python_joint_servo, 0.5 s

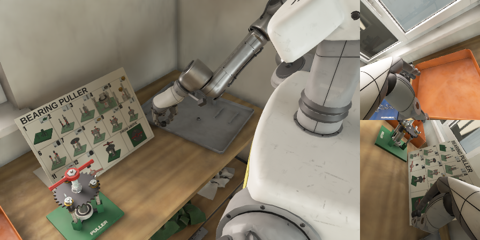R joints 54 92 -95 129 14 -26 52, 509 -361 133, 16 -18 -97, 75 66 0, 7, tips 16 34 134, 17 66 136, 7 47 73, -11 45 65. L joints 34 62 -12 127 53 -100 51, 596 374 342, -1 0 -100, -99 -11 0, 104, tips 9 10 133, 25 -112 135, 6 -113 135, -11 -113 131. Torso joints 784. Base. Camera 88 408 854, 33 -70 -63, -91 -42 0
right.servo_j([0.942, 1.608, -1.666, 2.254, 0.243, -0.459, 0.916])
right.gripper.move(0.007)
right.move_thumb(0.016, 0.034, 0.134)
right.move_index(0.017, 0.066, 0.136)
right.move_middle(0.007, 0.047, 0.073)
right.move_ring(-0.011, 0.045, 0.065)
left.servo_j([0.601, 1.086, -0.213, 2.209, 0.926, -1.737, 0.892])
left.gripper.move(0.104)
left.move_thumb(0.009, 0.010, 0.133)
left.move_index(0.025, -0.112, 0.135)
left.move_middle(0.006, -0.113, 0.135)
left.move_ring(-0.011, -0.113, 0.131)
torso.move(0.784)
base.move(0.000, 0.000, 0.000)

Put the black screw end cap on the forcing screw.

right.servo_j([1.093, 1.348, -1.608, 2.431, 0.365, -1.045, 1.180])
right.gripper.move(0.000)
right.move_thumb(0.017, 0.040, 0.133)
right.move_index(0.017, 0.062, 0.134)
right.move_middle(0.006, 0.047, 0.074)
right.move_ring(-0.011, 0.044, 0.065)
left.servo_j([0.593, 1.084, -0.212, 2.211, 0.920, -1.734, 0.891])
torso.move(0.787)
